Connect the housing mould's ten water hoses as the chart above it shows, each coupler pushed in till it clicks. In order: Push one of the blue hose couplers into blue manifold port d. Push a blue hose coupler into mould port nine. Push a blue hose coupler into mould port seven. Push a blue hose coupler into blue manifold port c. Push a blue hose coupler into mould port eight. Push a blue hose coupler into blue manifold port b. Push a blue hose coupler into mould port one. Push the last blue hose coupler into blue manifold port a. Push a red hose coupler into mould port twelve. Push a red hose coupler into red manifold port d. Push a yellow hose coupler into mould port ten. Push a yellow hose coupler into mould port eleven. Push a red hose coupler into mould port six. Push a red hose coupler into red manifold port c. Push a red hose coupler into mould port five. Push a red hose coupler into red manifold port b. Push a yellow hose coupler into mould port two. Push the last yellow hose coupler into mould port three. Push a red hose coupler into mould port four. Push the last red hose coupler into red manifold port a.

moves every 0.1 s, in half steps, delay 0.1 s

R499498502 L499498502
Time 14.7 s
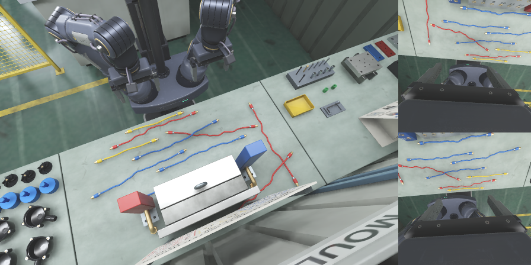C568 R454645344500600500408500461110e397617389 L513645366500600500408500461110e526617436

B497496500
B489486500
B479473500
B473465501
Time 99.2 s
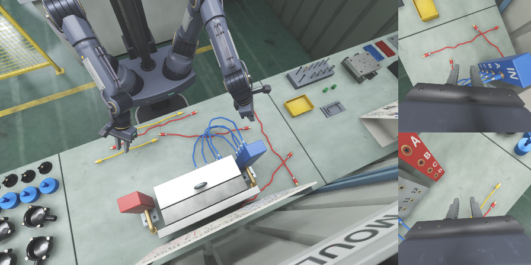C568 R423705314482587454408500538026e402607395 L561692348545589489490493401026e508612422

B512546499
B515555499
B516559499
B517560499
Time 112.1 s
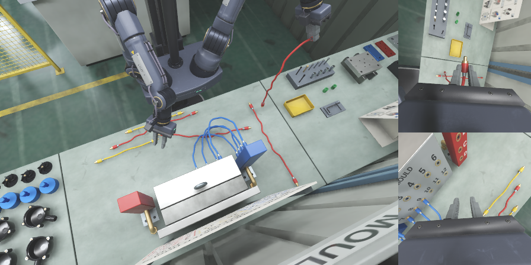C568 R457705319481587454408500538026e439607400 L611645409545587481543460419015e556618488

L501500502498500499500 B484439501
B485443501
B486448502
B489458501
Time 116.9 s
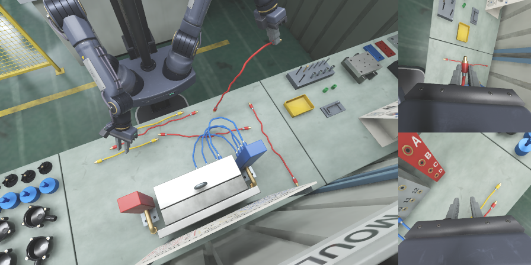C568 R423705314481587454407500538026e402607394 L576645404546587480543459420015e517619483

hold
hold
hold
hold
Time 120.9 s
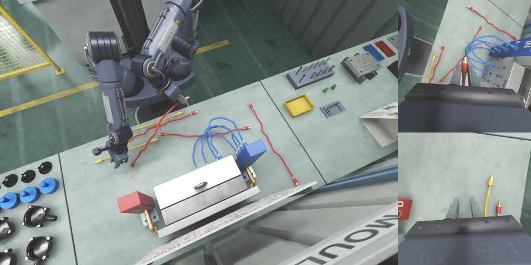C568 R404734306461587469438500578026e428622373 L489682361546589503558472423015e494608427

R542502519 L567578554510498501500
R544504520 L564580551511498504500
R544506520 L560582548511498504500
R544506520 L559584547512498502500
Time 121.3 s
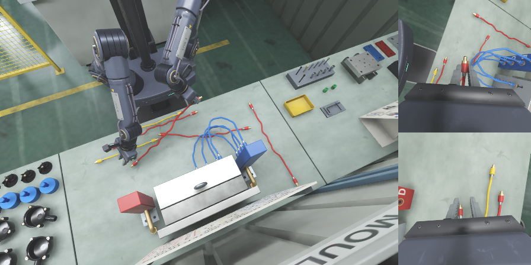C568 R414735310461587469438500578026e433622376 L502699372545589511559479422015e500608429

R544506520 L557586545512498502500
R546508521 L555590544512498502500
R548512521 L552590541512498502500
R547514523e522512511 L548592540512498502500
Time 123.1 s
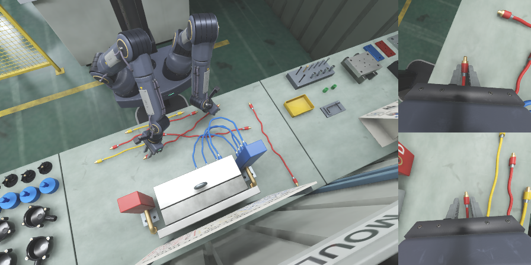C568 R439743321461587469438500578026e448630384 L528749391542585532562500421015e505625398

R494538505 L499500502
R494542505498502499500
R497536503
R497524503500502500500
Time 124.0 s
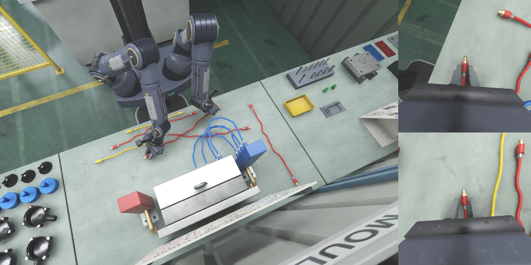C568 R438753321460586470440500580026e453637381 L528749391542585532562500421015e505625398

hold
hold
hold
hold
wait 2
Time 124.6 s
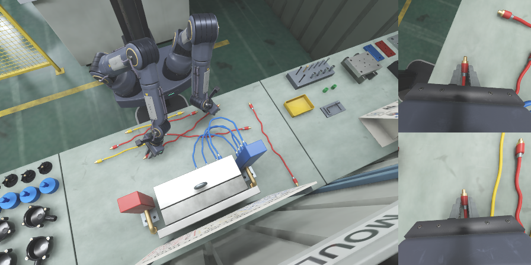C568 R438753322460587470440500580015e453637381 L528749391542585532562500421015e505625398

R500494500 L496496499
R501486503 L494492498
R503466505 L492478498
R506446506 L490464497
R505426504500498500500 L490444493500502500500
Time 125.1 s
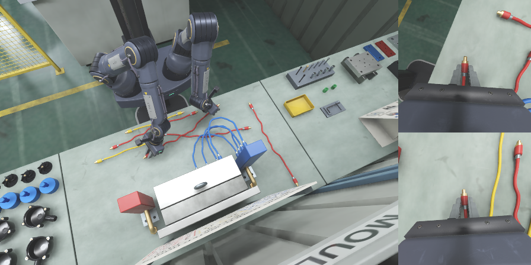C568 R438750322460587470440500580015e452635383 L527747390542585533562500421015e505624399

R502418501500494500500 L488430486500506500500
R497418495500490500500 L481424473500514500500
R495426488499484502500 L472426462501522498500
R491438481499478502500 L462438448500530500500
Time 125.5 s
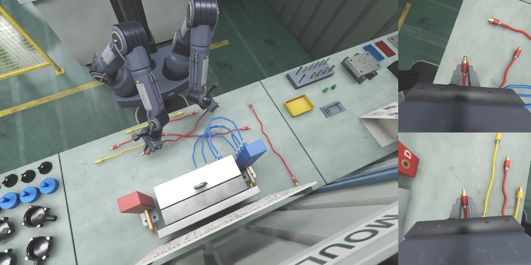C568 R439734322462587469437500578015e443624388 L525734387543585530558500418015e505617410

R489450476500474500500 L456450438500536500500
R488456471500472500500 L452456431500540500500
R487460469500472500500 L450460426500540500500
R487464469500472500500 L449468428499538502500
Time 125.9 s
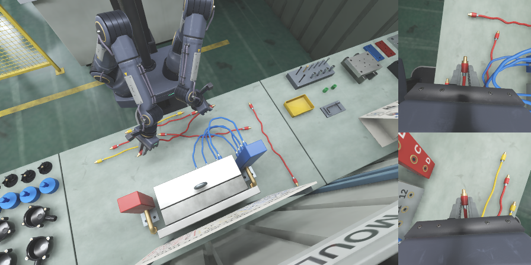C568 R437723317467587462424500565015e433617390 L516722375549585519536500407015e501614414

R483468466498472499500 L448472425499540502500e488506484
R482474463498472499500 L447476423499540502500
R483482461500472500500 L448482423500540500500
R482492457500472500500 L447488423499540502500
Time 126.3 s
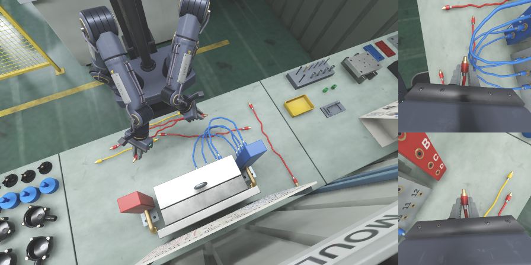C568 R434717309476586456413500549015e424614388 L506717359552585505508500400015e498615411

R482500457501472498500 L445492422499540502500
R483510459501472498500 L447498423497538501500
R485518460500472500500 L446504425497538501500
R488524463500472500500 L448508425499540502500
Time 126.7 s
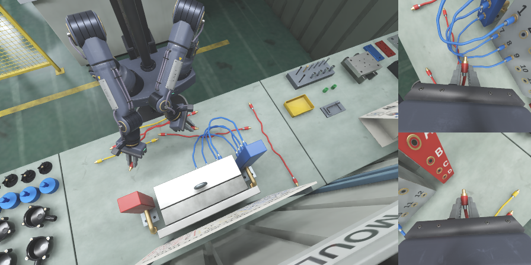C568 R430717300485587452404500530015e416613381 L494715342551586490480501402015e493618404

R492528466500472500500 L448514425499540502500
R491532468498472499500 L448518425500540500500
R493536469498472499500 L446524425500540500500
R495538469501472498500 L448530425499540502500
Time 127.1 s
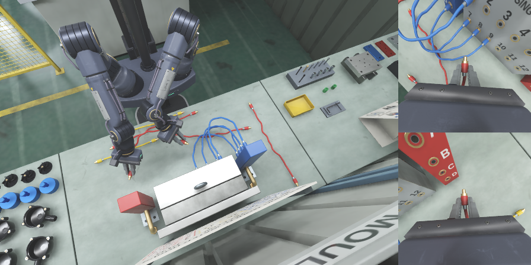C568 R428723292495586450400500509015e412616372 L484718326546586477453501412015e489623396

R496538472501472498500 L453534429499538502500e495542456
R496538474500472500500 L452538431499540502500e497546455
R498538474500470500500 L452542433499540502500
R500540473500470500500 L454548433499540502500
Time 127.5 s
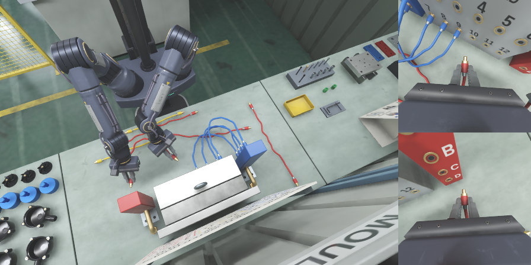C568 R427732285506587450401500489015e406621362 L473725310537586465430501429015e486632387

R499540475500472500500 L457550436499540502500
R500536479499476497500 L463546444497536501500
R499528483499480497500 L470540455497530501500
R502520488500484500500 L476530470499522502500
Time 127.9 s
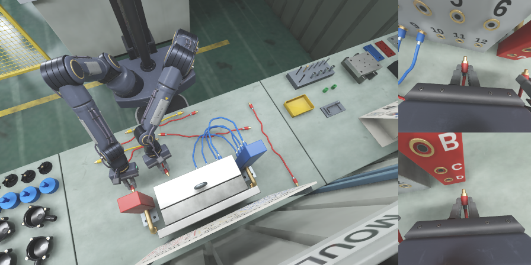C568 R427740279516587452405500469015e397628352 L464736297525587457413501451015e485643379

R502512494500490500500 L486518483500514500500
L495506494
L500500500
hold
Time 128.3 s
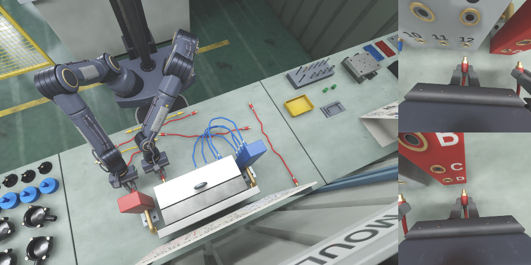C568 R427744277520586454408501462015e392632348 L461741292520587454408501461015e484648375

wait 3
R501498503
R503498503
L503498503
hold
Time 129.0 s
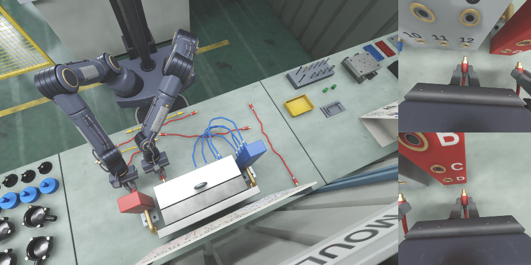C568 R427744277520586454408501462015e392632348 L461740292520587454408501461015e484648375

hold
hold
L502496494503500503500
L507496485507500504500
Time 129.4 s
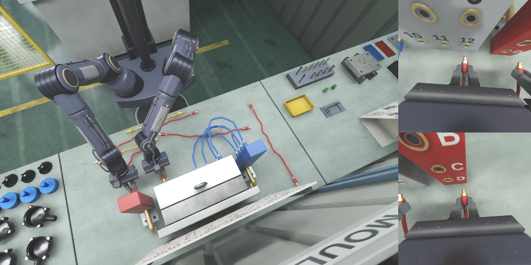C568 R427744277520586454408501462015e392632348 L461740292520587454408501461015e485648375

L513496477511500505500
L515498473509500505500
L512498474505500504500
L510498482
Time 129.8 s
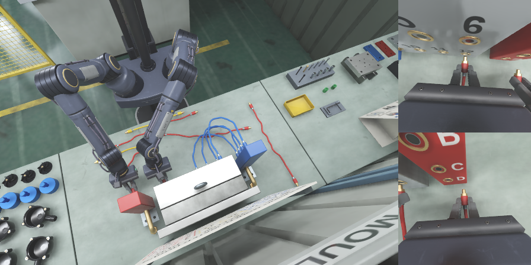C568 R427744277520586454408501462015e392632348 L463740286517590460408500461015e487653373

L506496487
L505496489
hold
hold
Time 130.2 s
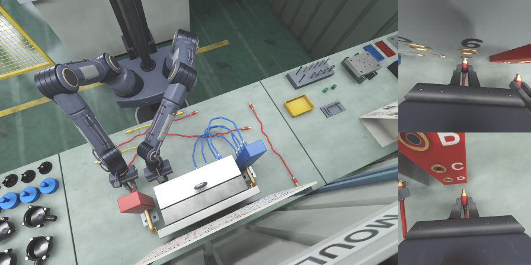C568 R427744278520586454408501462015e392632348 L464740284517591461408500461015e488656371

L504498495
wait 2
L505498491
L508498488
L509496484
L511496478
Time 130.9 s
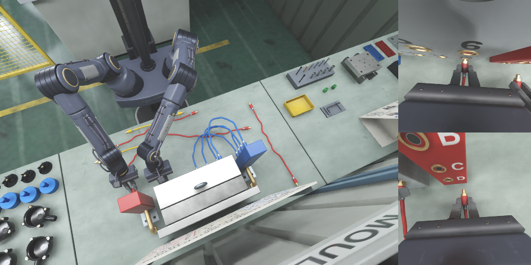C568 R427744278520586454408501462015e392632348 L464740284517591462408500461015e487657371

L512496474
L512496476
hold
hold
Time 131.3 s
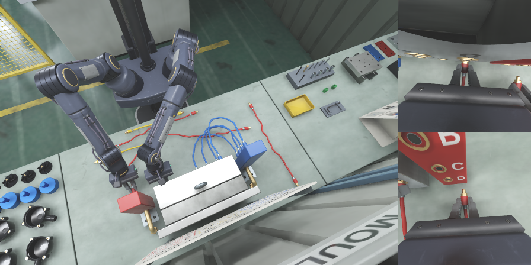C568 R427743278520586454408501462015e392632348 L465740283516592463408501461015e487659370

L508498488
L504498493
L502496501
L498496506
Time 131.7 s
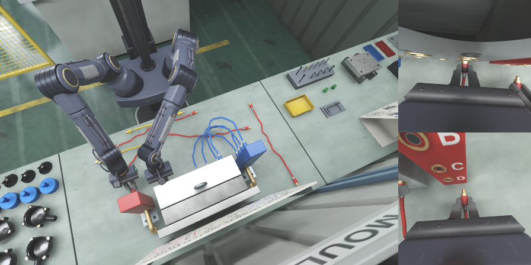C568 R427744277520586454408501462015e392632348 L465740283516591462408501461015e487658370

L498496508
hold
hold
L498496506500500500511
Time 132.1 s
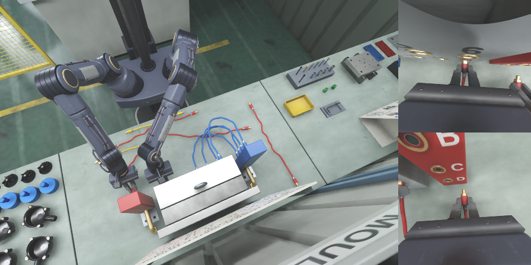C568 R427744277520586454408501462015e392632348 L465740283517590460408500461015e488656371

hold
hold
hold
hold
hold
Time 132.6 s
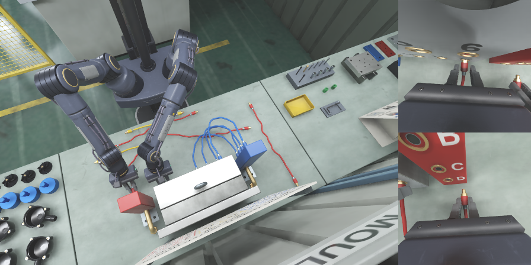C568 R427744277520586454408501462015e392632348 L464740283517590460408500462026e487656371

L501498503
L500494506
L499486510
R506490506 L501480517498500499500
R512484508 L505474525
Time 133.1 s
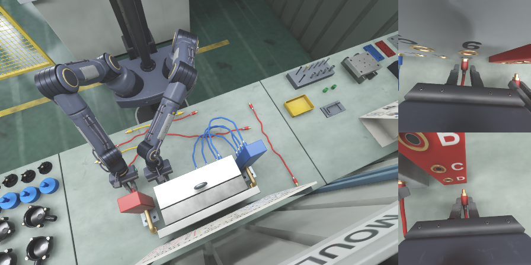C568 R427744277520586454408501462015e392632348 L464738284517590460408500461026e488655372

R520484510 L513468531494500498500e519462520
R526490512 L520468538492500498500e523454526
R531498514 L523474541492500498500
R531502514499498502500 L524478537494500498500
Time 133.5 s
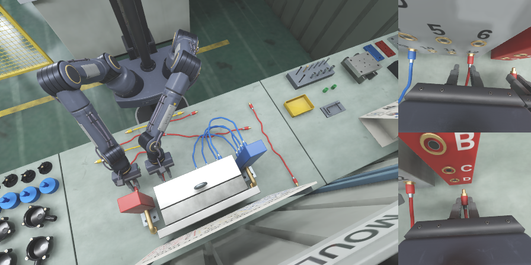C568 R431741279520586454408501462015e394630350 L467733291518588457408500461026e491647376

R522508511 L519486527497500497500
R514512509 L513490519497500497500
hold
R503502505 L503498505
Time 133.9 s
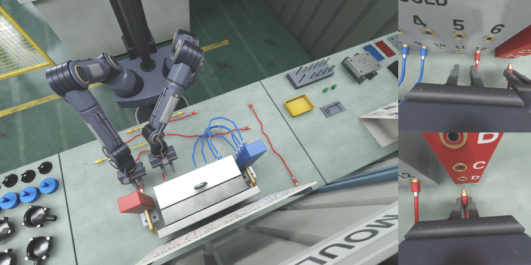C568 R435744281519587454408500461015e400630350 L470730296520587454408500462026e493640381

hold
R501498503
R502498501
R506498494
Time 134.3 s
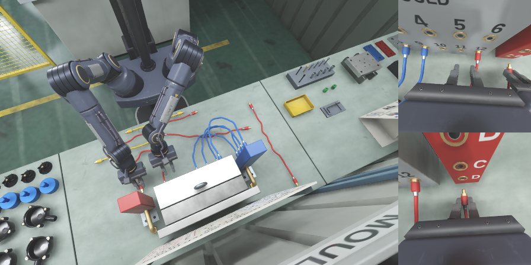C568 R436744281519586454408500461015e401630350 L470730296520587454408500461026e493639381

R509496484
R512496474
R514498469
R515498473
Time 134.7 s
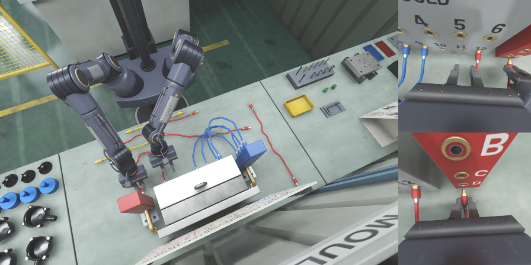C568 R438744277519587454408500461015e400632348 L470730296520587454408500461026e493639381

R511498478
R512496483
R513496477
R512498476499500497500
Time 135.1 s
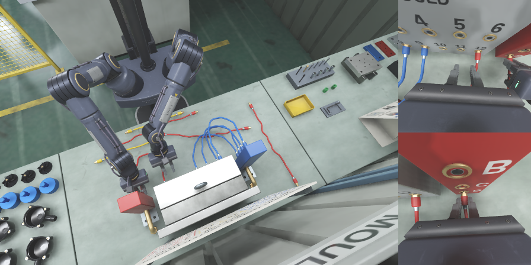C568 R439744273519587455408499461015e400635345 L470730296520587454408500462026e493639381

R512498476
R509496484
hold
hold
hold
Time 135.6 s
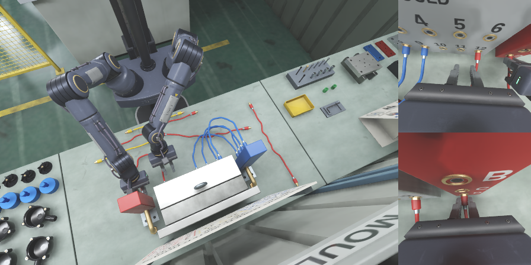C568 R439744272519588456408500461015e398637344 L470730296520587454408500461026e493640381

R507496490494500498500
R506496495
R502496501
R500496506
R500496508
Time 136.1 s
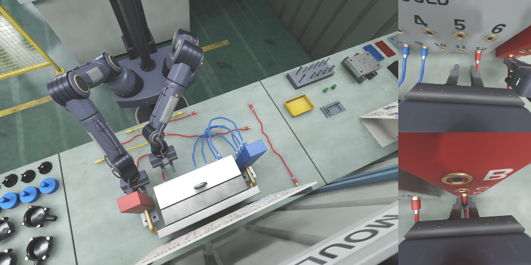C568 R439744272519587455408500461015e399636344 L470730295520587454408500461026e493640381

L501496504
hold
hold
R500496506500500500511
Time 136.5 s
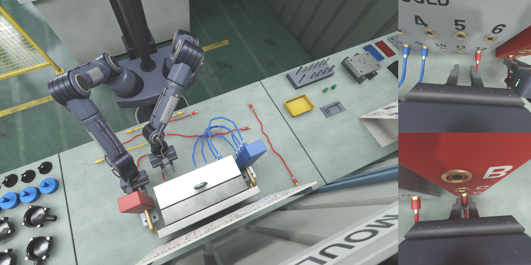C568 R439744272519587454408500461015e400635345 L470730296520587454408501462026e493639381

hold
hold
hold
hold
hold
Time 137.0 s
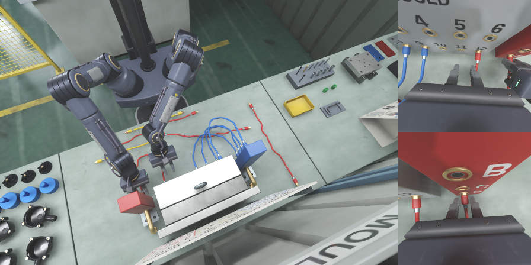C568 R439743273520587454408500461026e400635345 L470730296520587454408500462026e493639381

R501498503
R500492506
R496484511
R489476515500506500500 L500498508
R481470519500512500503 L497498516499500502503
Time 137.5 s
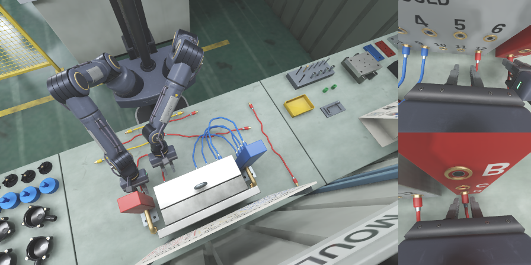C568 R439742273520587454408500461026e399634346 L470730296520587454408500461026e493639381

R471468525501520503500e506470529 L495498524501500503500
R463472526501526503504 L492500531501500503504
R456480526501532503500 L489500536501500503500
R454486528501536503500 L488502540
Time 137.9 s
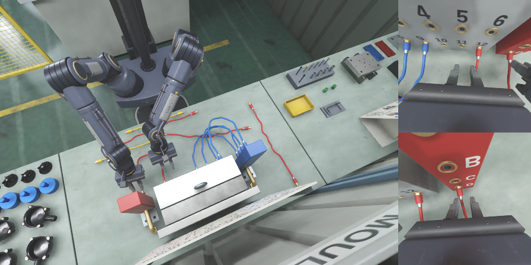C568 R433737278513587452404500474026e400628352 L469730300518587454408499462030e493637383

R451490529503538503500 L488500540501498503500
R449492530504540501500 L487502542503496503500
R449496530502540501500 L487502542503490503500
R451496531501540503500 L485504541501482503500
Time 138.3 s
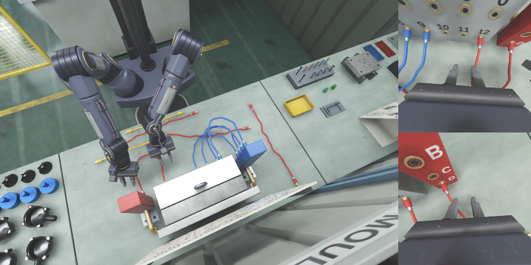C568 R423735283499588453400499500030e406623359 L466731307517588456408498460030e492633386

R453498529503538503500 L484502539501474503500e478494504
R451500531503538503500 L482502538501468503500
R451502531504538501500 L482506538501464503500
R453502531504538501500 L481506540501462503500
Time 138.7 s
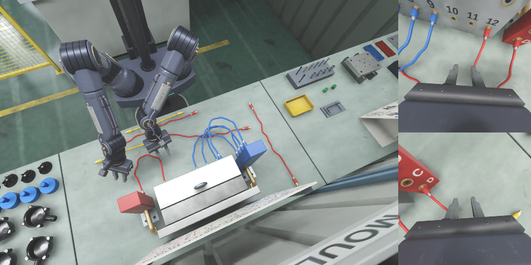C568 R413734289485589456404498528030e412621363 L463732315523589460416497445030e488631388

R454500532502540501500 L481506540501462503500
R456502533502538501500 L481506536501462503500
R456504533504538501500 L479508535501462503500
R457504531504538499500 L477508535501462503500
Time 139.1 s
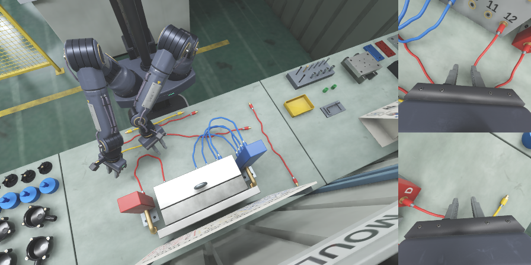C568 R403735295474590464416497553030e415621365 L459733323531590468435496424030e480631388

R459504531503538499500 L477510535501462503500
R458506533502538501500 L477510535499462502500
R460508534504538501500 L476512537499464502500
R460508536504538499500 L477512535499462504500
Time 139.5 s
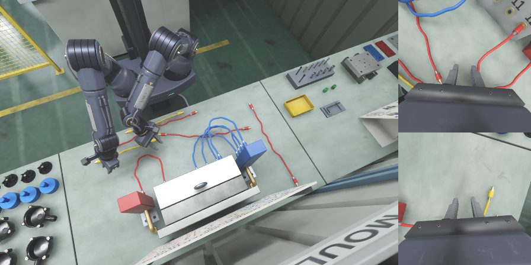C568 R394737301466590474433496574030e416621364 L454735330537590478458495409030e473633388

R462508534503538499500 L475512532499462504500e481514492
R465510533503538499500 L475514532499462504500
R465514533503538499500 L475516532499464504500
R465514533503536499500 L477518533499464502500
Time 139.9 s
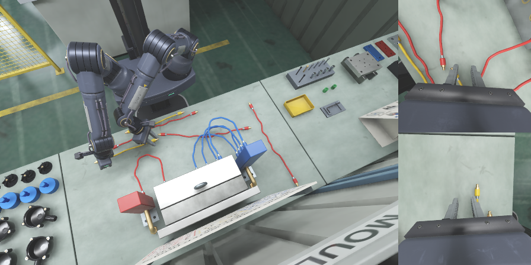C568 R386739308461591487457494590030e416623362 L449738337539591488485494401030e468635387

R470512530503534499500 L478516529499468502500
R475510526501528498500 L482512524499472502500
R482508517500520500500 L488508517499480502500
R488504513500512500500 L494506513499488502500
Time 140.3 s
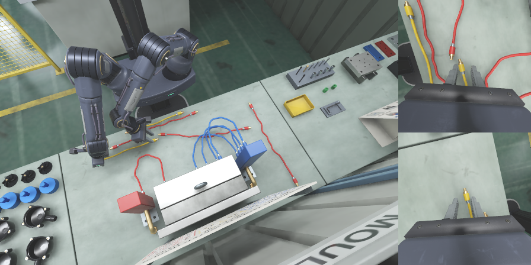C568 R379742314461592498479493598030e415625360 L444742342540592497508493401030e463638386

R496502507500506500500 L498502508500494500500
L499500504500498500500
R501498503
hold
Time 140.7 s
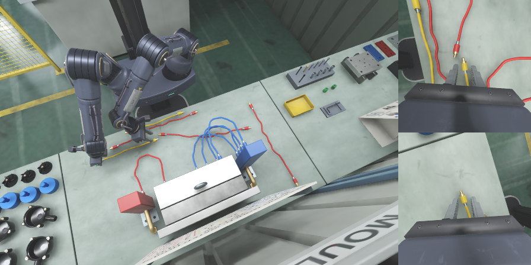C568 R378743315461592501485493599030e414625359 L443743343540592500514493401030e462638386

hold
hold
R502512501500502500500 L502512501
R500526500 L504526499500502500500
R500538500 L505540497
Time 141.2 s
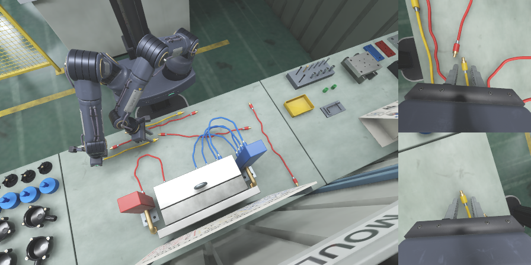C568 R378745315461592501486493599030e415626358 L443745343540592499514493401030e462639386

R501542503 L503542499
R501534504 L502536501
R501522504500502500500 L502522501
R501510504 L502510501
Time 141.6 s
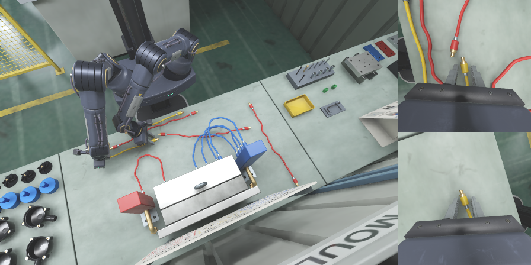C568 R377752315460592501486493599030e417631353 L443753343540592499513494401030e460643383

R501502503
hold
R501500503500500500470 L501500503500502500470
hold
hold
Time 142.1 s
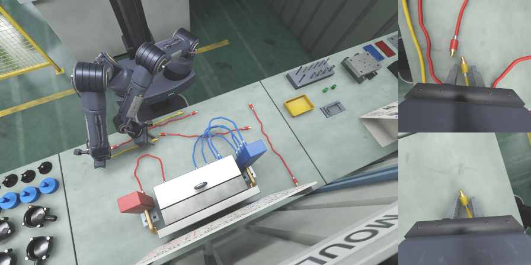C568 R377753315461592501487493599030e417632352 L443753342539592499513494401030e459644383

hold
L502500501
hold
hold
